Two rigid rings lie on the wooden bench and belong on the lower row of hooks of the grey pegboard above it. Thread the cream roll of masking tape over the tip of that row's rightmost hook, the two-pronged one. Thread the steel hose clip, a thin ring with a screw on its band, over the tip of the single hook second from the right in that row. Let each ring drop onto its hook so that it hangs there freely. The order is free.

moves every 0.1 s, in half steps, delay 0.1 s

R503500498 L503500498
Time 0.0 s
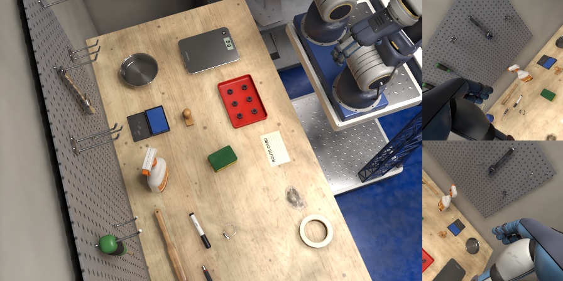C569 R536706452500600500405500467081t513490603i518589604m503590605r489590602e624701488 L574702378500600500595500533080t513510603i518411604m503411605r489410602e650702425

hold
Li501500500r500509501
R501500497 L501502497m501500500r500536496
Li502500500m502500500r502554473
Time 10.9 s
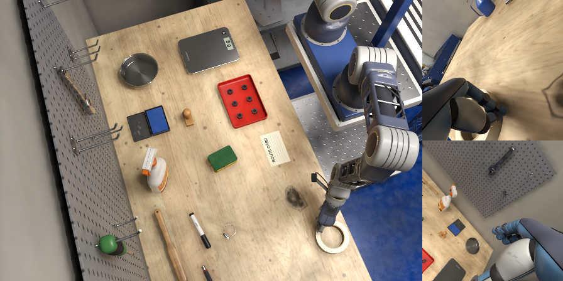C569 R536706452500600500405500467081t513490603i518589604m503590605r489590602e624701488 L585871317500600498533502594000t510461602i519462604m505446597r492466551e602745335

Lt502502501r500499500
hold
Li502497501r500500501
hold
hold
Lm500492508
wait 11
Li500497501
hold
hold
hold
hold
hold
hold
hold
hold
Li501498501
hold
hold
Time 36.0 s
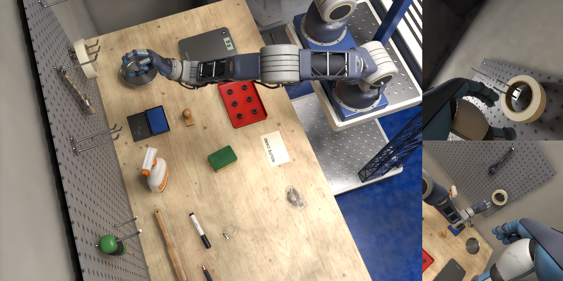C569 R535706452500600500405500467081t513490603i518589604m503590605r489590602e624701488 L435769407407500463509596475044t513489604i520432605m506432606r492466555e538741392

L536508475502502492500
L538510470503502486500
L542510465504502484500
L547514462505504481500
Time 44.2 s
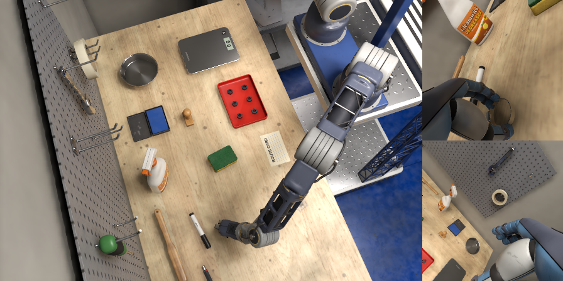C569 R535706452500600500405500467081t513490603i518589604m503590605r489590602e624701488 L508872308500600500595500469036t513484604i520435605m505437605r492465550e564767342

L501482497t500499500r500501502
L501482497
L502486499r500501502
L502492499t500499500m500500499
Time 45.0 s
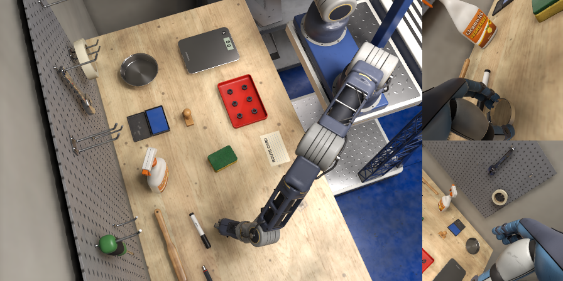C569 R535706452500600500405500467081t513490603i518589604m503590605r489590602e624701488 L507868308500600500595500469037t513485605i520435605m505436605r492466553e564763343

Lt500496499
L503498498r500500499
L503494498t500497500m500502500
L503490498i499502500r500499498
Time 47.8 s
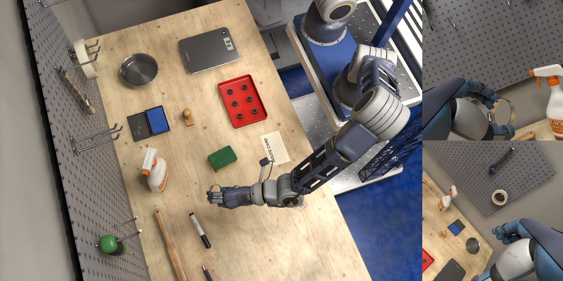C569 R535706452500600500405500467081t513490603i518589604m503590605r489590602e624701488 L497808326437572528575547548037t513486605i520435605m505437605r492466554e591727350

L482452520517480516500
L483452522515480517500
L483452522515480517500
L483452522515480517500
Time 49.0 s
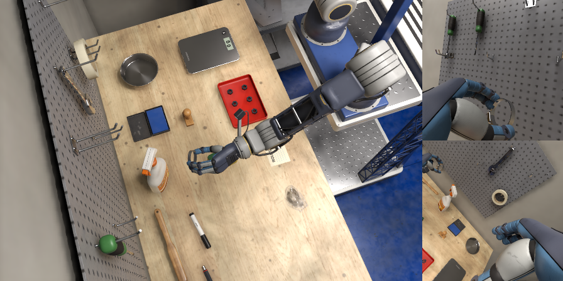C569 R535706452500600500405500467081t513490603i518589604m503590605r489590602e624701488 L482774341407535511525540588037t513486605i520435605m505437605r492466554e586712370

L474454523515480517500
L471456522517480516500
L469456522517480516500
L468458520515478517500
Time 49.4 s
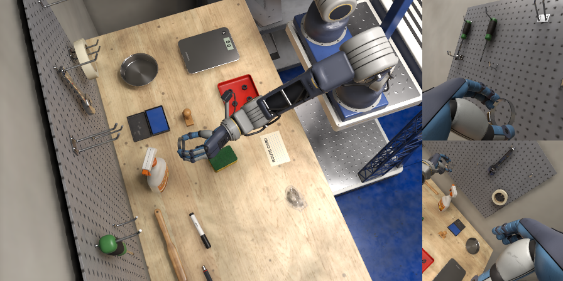C569 R535706452500600500405500467081t513490603i518589604m503590605r489590602e624701488 L475764346403523500507530595037t513486605i520435605m505437605r492466554e583709378

L465458519515478517500
L462462519515480517500
L461464517515480517500
L461466512515482517500
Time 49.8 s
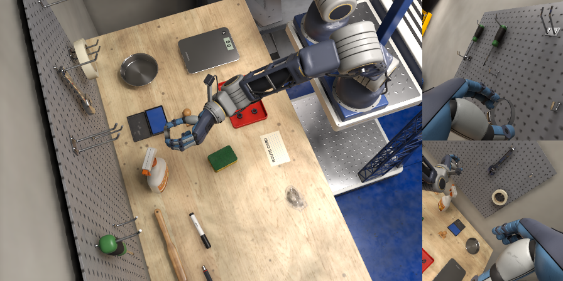C569 R535706452500600500405500467081t513490603i518589604m503590605r489590602e624701488 L466755350402512486488519597037t513486605i520435605m505437605r492466554e577709382

L461468510514482515500
L465474508513484513500
L466478506512486512500
L469484503511486510500
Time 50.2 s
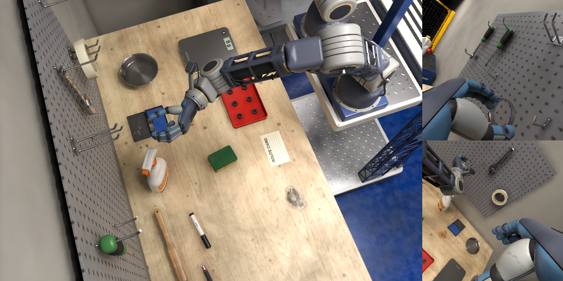C569 R535706452500600500405500467081t513490603i518589604m503590605r489590602e624701488 L458748353404503474474507596037t513486605i520435605m505437605r492466554e569713384

L471488502508488509500
L474492500
L480494498501498502500
L484496496
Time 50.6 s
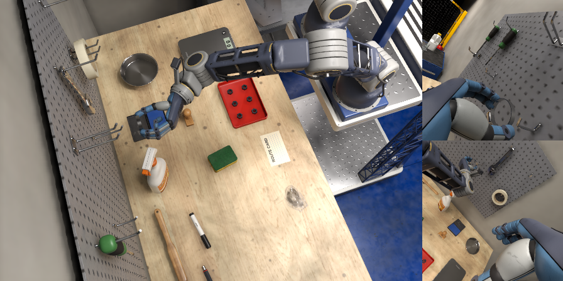C569 R535706452500600500405500467081t513490603i518589604m503590605r489590602e624701488 L451745353405500467467501595037t513486605i520435605m505437605r492466554e562718385

L488494496
L493496497
L499498498
hold
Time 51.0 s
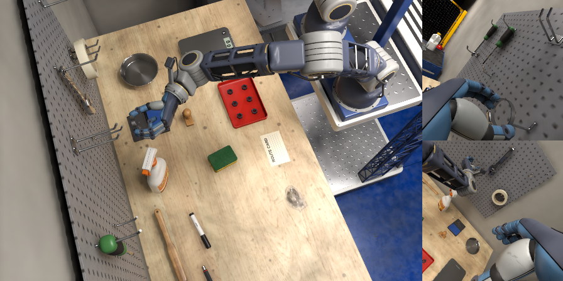C569 R535706452500600500405500467081t513490603i518589604m503590605r489590602e624701488 L448745353405500467467500595037t513486605i520435605m505437605r492466554e559720385

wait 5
L505498497
hold
hold
hold
L501500497
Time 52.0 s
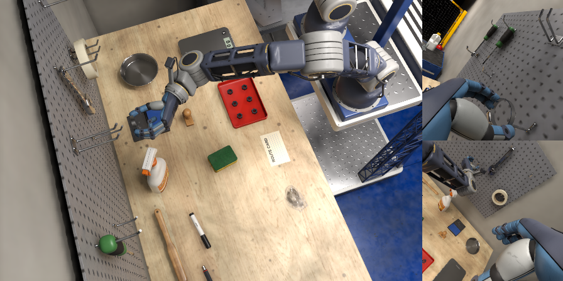C569 R535706452500600500405500467081t513490603i518589604m503590605r489590602e624701488 L448744353405500467467500595037t513486605i520435605m505437605r492466554e559719385

hold
L499500498
L496500498
L493500497
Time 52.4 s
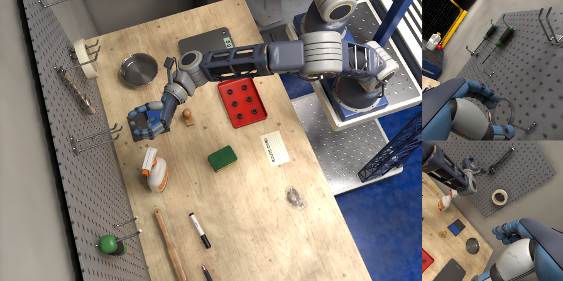C569 R535706452500600500405500467081t513490603i518589604m503590605r489590602e624701488 L447744353405500467467500595037t513486605i520435605m505437605r492466554e559720385

L493500497
L491502496e489514493
L485502495
L484502493
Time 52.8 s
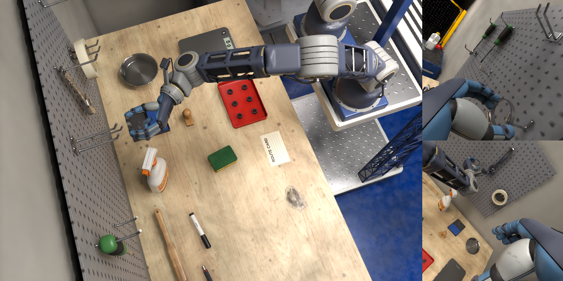C569 R535706452500600500405500467081t513490603i518589604m503590605r489590602e624701488 L444745352406500467467500594037t513486605i520435605m505437605r492466554e557722384

L486500492
L488504491
L489504493
L489506493
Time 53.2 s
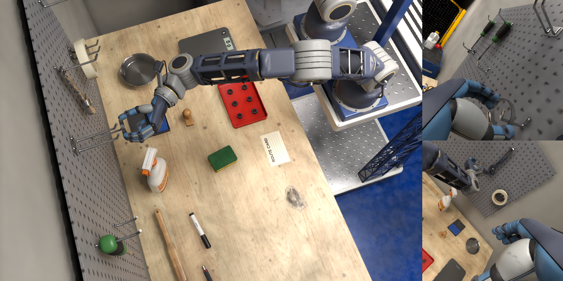C569 R535706452500600500405500467081t513490603i518589604m503590605r489590602e624701488 L441746351406500467467500594037t513486605i520435605m505437605r492466554e554725384

L489508493
L491508494
L491510494
L491512494
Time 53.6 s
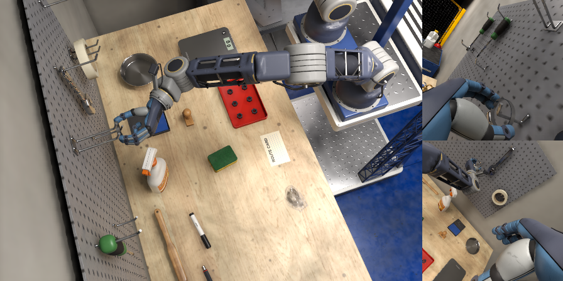C569 R535706452500600500405500467081t513490603i518589604m503590605r489590602e624701488 L438747350405500467467500595037t513486605i520435605m505437605r492466554e551728383

L491510494
L491510494
L491510494
L491508494
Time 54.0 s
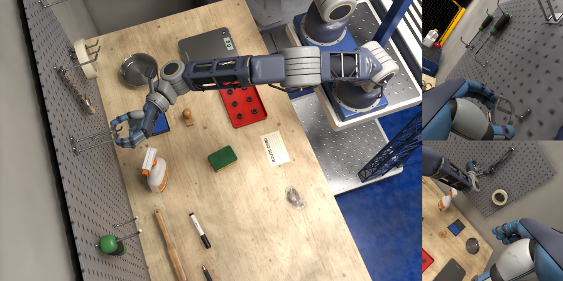C569 R535706452500600500405500467081t513490603i518589604m503590605r489590602e624701488 L435750349405500467467500595037t513486605i520435605m505437605r492466554e549731383

L492506495
L493506497
L496502498
L498500497
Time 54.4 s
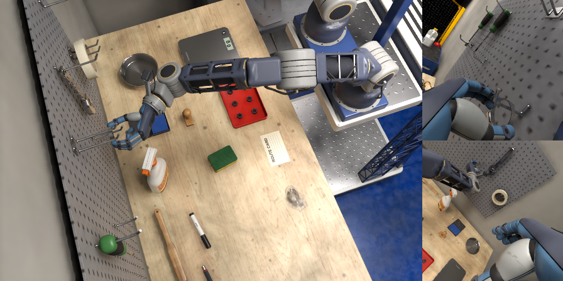C569 R535706452500600500405500467081t513490603i518589604m503590605r489590602e624701488 L432752348406500467467500594037t513486605i520435605m505437605r492466554e547734383

L501500497
hold
L503500498
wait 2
Lt500499500i501500500m501500500
Lt501500500i500501500m500501500
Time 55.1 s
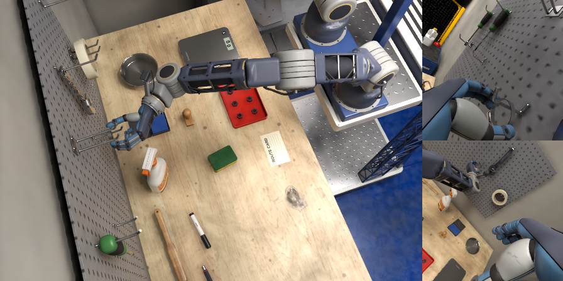C569 R535706452500600500405500467081t513490603i518589604m503590605r489590602e624701488 L432752348405500467467500595037t513486605i520435605m505437605r492466554e546734383

Lt500502500i500498500m500498500
Lt500505500i499495500m499495500
Lt500511500i500489500m500488500
Lt500512500i500489500m500487500r500500501
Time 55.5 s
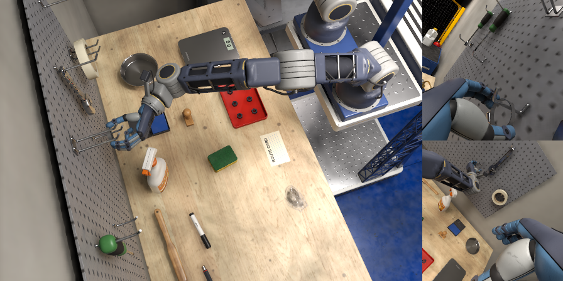C569 R535706452500600500405500467081t513490603i518589604m503590605r489590602e624701488 L432752348405500467467500595040t513487605i520434605m505435605r492466554e546734383

hold
hold
hold
hold
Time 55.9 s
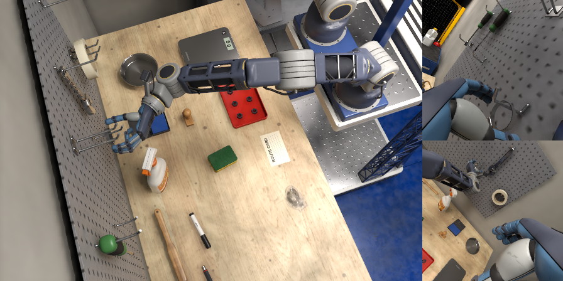C569 R535706452500600500405500467081t513490603i518589604m503590605r489590602e624701488 L432752348405500467467500595063t513499605i520423605m505423605r492466555e546734383

hold
hold
hold
hold
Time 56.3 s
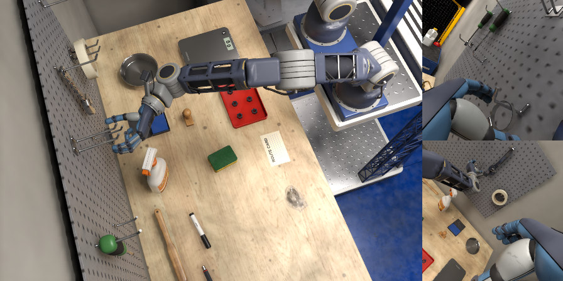C569 R535706452500600500405500467081t513490603i518589604m503590605r489590602e624701488 L432752348405500467467500595064t513500605i520423605m505422605r492466555e546734383

hold
L507500500
L512498500
L520498502
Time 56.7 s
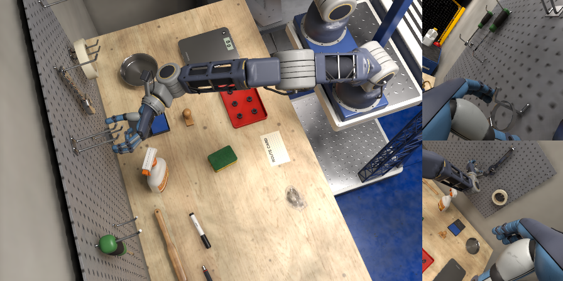C569 R535706452500600500405500467081t513490603i518589604m503590605r489590602e624701488 L432752348405500467467500595064t513500605i520423605m505422605r492466555e546734383

L527500507i500499500
L537500510
L545498512t500502500i500497500m500497500
L552498515
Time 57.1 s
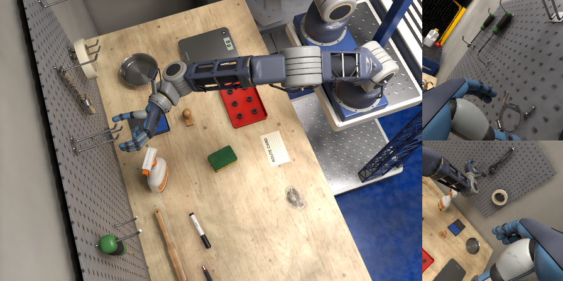C569 R535706452500600500405500467081t513490603i518589604m503590605r489590602e624701488 L438752350405500467467501595064t513500605i520422605m505422605r492466555e550730383

L554500519t500504500i500496500m500496500
L555500518
L555498518t500504500i500497500m500496500
L557498517t500502500i500498500
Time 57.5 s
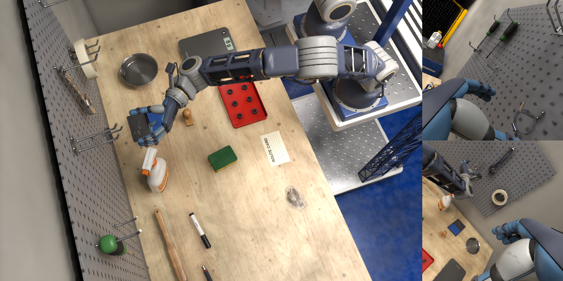C569 R535706452500600500405500467081t513490603i518589604m503590605r489590602e624701488 L449752354405500467467501595072t513503605i520418605m505419605r492466555e558721384

L557498517t500503500i500497500m500496500e536470506
L552498515
L547500511t500503499i500497499m500497500
L540500511
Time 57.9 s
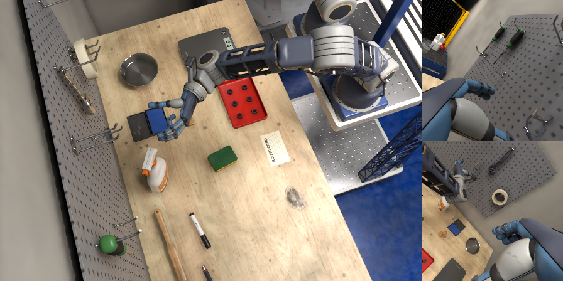C569 R535706452500600500405500467081t513490603i518589604m503590605r489590602e624701488 L461752358405500467467501595079t512507604i520415605m505415605r492466555e566715386

L531500509t500504499i500497499m500496500
L522500505m500497500
L514500501i500498500
hold
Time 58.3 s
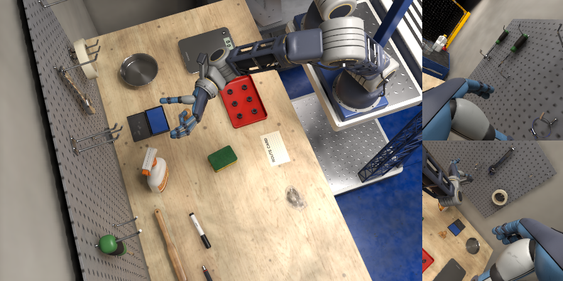C569 R535706452500600500405500467081t513490603i518589604m503590605r489590602e624701488 L467752360405500467467500595080t512510603i520412604m505411605r492466555e570711388

hold
hold
hold
hold
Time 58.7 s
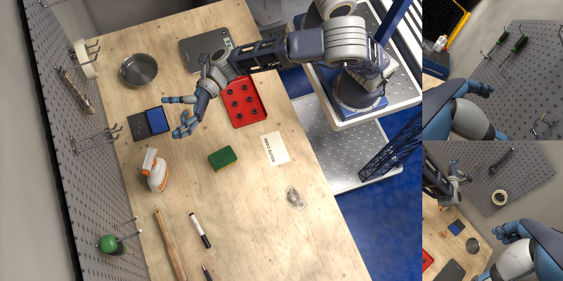C569 R535706452500600500405500467081t513490603i518589604m503590605r489590602e624701488 L468752360405500467467500595080t512511603i520411604m505410605r492466555e570711388

hold
hold
hold
hold
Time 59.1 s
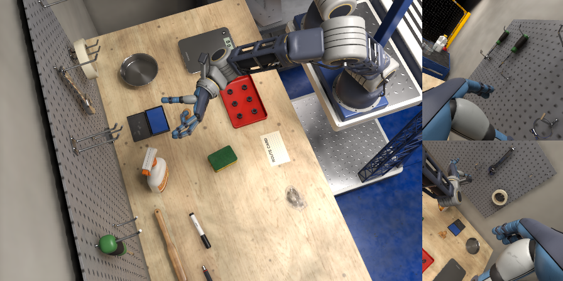C569 R535706452500600500405500467081t513490603i518589604m503590605r489590602e624701488 L468752360405500467467500595080t512511603i520411604m505410605r492466555e570711388

done
